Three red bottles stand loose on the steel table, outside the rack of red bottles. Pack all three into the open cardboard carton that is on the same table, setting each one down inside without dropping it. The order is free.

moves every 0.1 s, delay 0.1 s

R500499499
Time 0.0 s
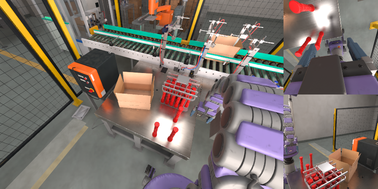C550 R598665338500600499587499451094e577556305

B500502500
B499509500
B499518500
B498528500
B497536500
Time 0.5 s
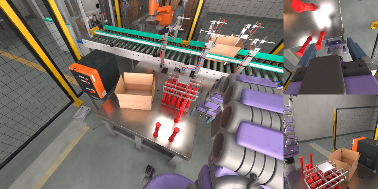C550 R596666339499600499587500451094e573557307

B496544500
R497498500 B496550500
B496556499
B496561499
B495565500
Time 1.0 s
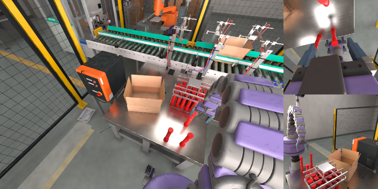C550 R596666339500600498587499451094e574557307

B494567500
B494569500
B495569500
B495569500
B495567499
